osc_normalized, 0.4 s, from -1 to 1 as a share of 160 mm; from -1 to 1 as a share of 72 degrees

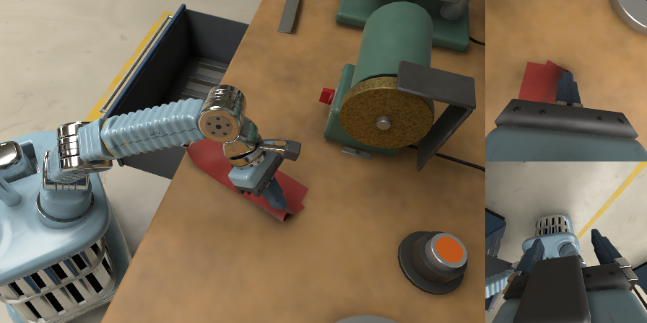R 425 -202 941, 0 0 -100, 0 -100 0, 94. L 497 597 936, 48 30 -82, 52 -85 0, 0. Camera 734 367 1574, -46 28 -84, 45 89 4

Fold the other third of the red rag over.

[0.000, -0.001, 0.000, 0.000, 0.000, 0.000, -1.00, -0.034, 0.087, -0.131, 0.003, -0.005, 0.000, 1.00]
